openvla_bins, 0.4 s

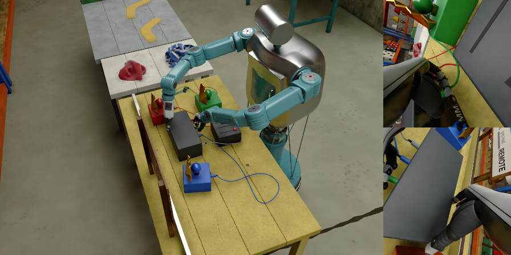R -120 -44 1809, -8 43 90, -5 90 -43, 72, tips 15 -12 123, 11 107 122, 6 44 74. L 26 8 1857, -31 75 59, 31 67 -68, 0, tips 19 -38 104, 20 -53 106, 6 -44 63. Base. Camera 2159, -6 -70 -71

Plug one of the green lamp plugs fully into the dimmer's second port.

116 131 126 128 128 128 143 128 128 128 130 127 128 128 128 128 134 124 133 128 128 128 0 128 128 128 128 128 128 128 128 128 128 128 128
